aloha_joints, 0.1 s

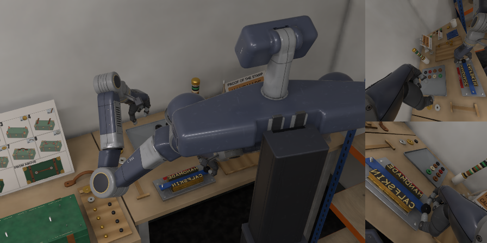R joints 22 33 -108 93 -3 -69 72, 347 65 831, 0 0 -100, 93 37 0, 13, tips 17 27 107, 18 65 107, 6 45 63, -10 43 56, -22 41 51. L joints 77 53 -53 108 82 -101 -35, 399 305 1107, 0 0 -100, -62 78 0, 21, tips 15 -22 124, 15 -72 126, 7 -44 74, -10 -41 66, -21 -40 60. Torso joints 685. Base. Camera -804 438 2147, 73 -17 -66, -23 -97 0
[1.343, 0.923, -0.927, 1.877, 1.436, -1.759, -0.604, 0.22, 0.015, -0.022, 0.124, 0.015, -0.072, 0.126, 0.007, -0.044, 0.074, -0.010, -0.041, 0.066, -0.021, -0.040, 0.060, 0.384, 0.581, -1.883, 1.631, -0.058, -1.200, 1.254, 0.13, 0.017, 0.027, 0.107, 0.018, 0.065, 0.107, 0.006, 0.045, 0.063, -0.010, 0.043, 0.056, -0.022, 0.041, 0.051, 0.685, 0.000, 0.000, 0.000]

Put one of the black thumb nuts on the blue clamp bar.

[1.342, 0.923, -0.928, 1.877, 1.436, -1.758, -0.604, 0.21, 0.015, -0.022, 0.124, 0.015, -0.072, 0.126, 0.006, -0.044, 0.073, -0.010, -0.041, 0.065, -0.022, -0.040, 0.059, 0.383, 0.584, -1.878, 1.636, -0.053, -1.204, 1.249, 0.00, 0.017, 0.031, 0.105, 0.018, 0.059, 0.105, 0.006, 0.045, 0.063, -0.011, 0.043, 0.055, -0.021, 0.041, 0.051, 0.685, 0.000, 0.000, 0.000]
